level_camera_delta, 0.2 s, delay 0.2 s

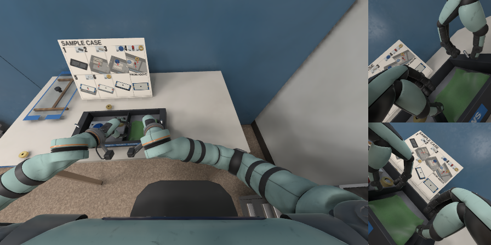R -146 439 263, -21 94 26, -28 -31 91, 25, tips 13 21 105, 17 58 105, 4 58 105. L -245 452 257, 17 94 28, -17 31 -94, 25, tips 13 -21 105, 18 -58 106, 4 -58 105. Base. Head 0 52. Camera 1395, 0 84 55, 100 0 0

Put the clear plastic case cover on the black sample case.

R504496500499500500499t500499500i500500500m500501500 L499498502500500500500t500500500i500500500m500500500 B500500500
